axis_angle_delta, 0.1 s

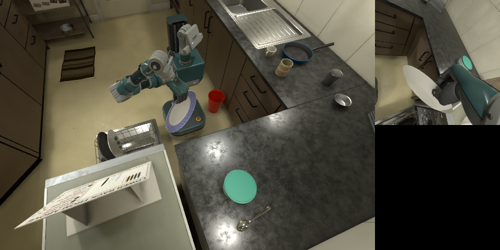R 389 -153 1023, -1 -7 -100, 70 71 -6, 0, tips 16 38 123, 21 51 125, 4 48 125, -12 46 122, -28 49 109. Base. Camera 912 -317 1729, -45 18 -88, 35 94 1

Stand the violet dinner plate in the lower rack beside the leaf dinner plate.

position: -2.2 -4.5 -4.8; rotation: -0.24 0.06 0.97 6.2; thumb: -0.1 3.0 -1.5; index: -0.2 -2.6 -1.6; middle: 0.2 -1.4 -1.0; ring: 0.0 -0.2 -0.1; little: 0.0 0.1 0.0
